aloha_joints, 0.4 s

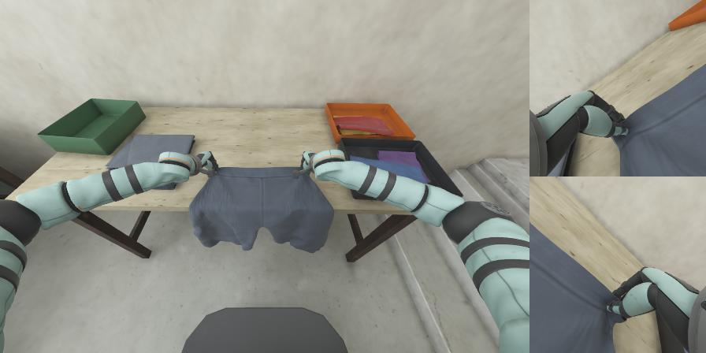R joints 61 48 -57 101 46 -78 94, 605 -143 838, 19 7 -98, 98 -2 19, 0, tips 13 32 105, 17 42 105, 2 38 105. L joints 62 60 -64 101 45 -55 95, 606 182 837, 19 -24 -95, -98 -3 -19, 0, tips 12 -33 106, 18 -43 106, 3 -43 106. Torso joints 201. Base. Head 0 40. Camera 168 0 1320, 64 0 -77, 0 -100 0
[1.086, 1.045, -1.118, 1.769, 0.779, -0.953, 1.654, 0.00, 0.012, -0.033, 0.106, 0.018, -0.043, 0.106, 0.003, -0.043, 0.106, 1.060, 0.838, -0.996, 1.758, 0.804, -1.357, 1.639, 0.00, 0.013, 0.032, 0.105, 0.017, 0.042, 0.105, 0.002, 0.038, 0.105, 0.201, 0.000, 0.000, 0.000, 0.000, 0.698]

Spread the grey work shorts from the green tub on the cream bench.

[1.158, 1.000, -1.163, 1.636, 0.842, -0.896, 1.584, 0.00, 0.015, -0.058, 0.095, 0.016, -0.026, 0.098, 0.004, -0.034, 0.102, 1.120, 0.800, -1.023, 1.617, 0.826, -1.279, 1.574, 0.00, 0.015, 0.055, 0.096, 0.016, 0.028, 0.098, 0.004, 0.032, 0.101, 0.201, 0.000, 0.000, 0.000, 0.000, 0.697]
